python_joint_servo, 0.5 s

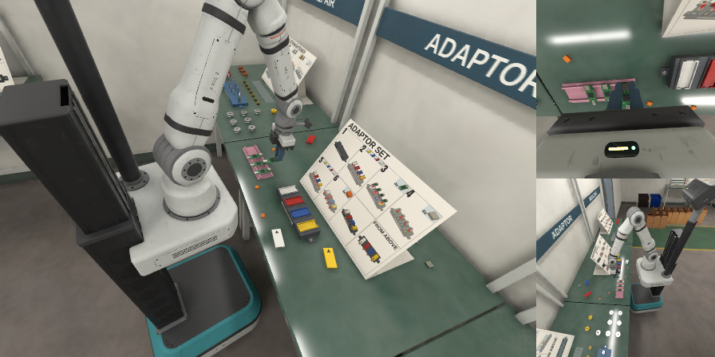R joints -11 22 134 8 25 13, 423 82 889, -1 6 -100, -18 -98 -6, 12. Torso joints 505. Base. Camera -18 -500 1480, 40 59 -70, 86 -51 7
arm.servo_j([-0.185, 0.380, 2.334, 0.145, 0.431, 0.233])
arm.gripper.move(0.012)
torso.move(0.505)
base.move(0.000, 0.000, 0.000)

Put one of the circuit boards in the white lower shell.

arm.servo_j([0.170, 0.422, 2.352, 0.214, 0.415, -0.179])
arm.gripper.move(0.000)
